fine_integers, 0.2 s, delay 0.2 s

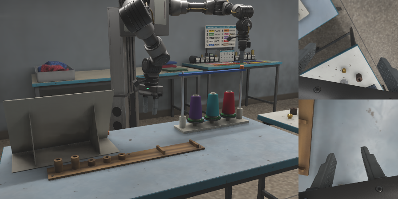R 206 -401 143, -3 -9 -100, -93 36 0, 44. L 573 263 322, 0 0 -100, 0 100 0, 110. Camera 649 -1589 485, -34 91 -22, 94 35 -2
20639,-40105,14313,17290,-25289,817,4449,57270,26290,32192,1,-31403,-7,11000

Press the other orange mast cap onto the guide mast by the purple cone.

11529,-38344,11506,17730,-24659,1089,4449,57325,26304,32286,28,-31407,-4,11000
